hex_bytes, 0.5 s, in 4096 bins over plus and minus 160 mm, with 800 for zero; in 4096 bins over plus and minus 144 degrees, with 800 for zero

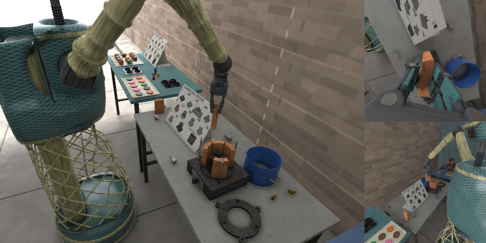R 191 550 992, 0 100 1, 98 0 -19, 27. Base. Camera 892, 2 54 84, 100 -3 0

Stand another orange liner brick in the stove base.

28DBB08C07FC7FD8C4DF5800800800
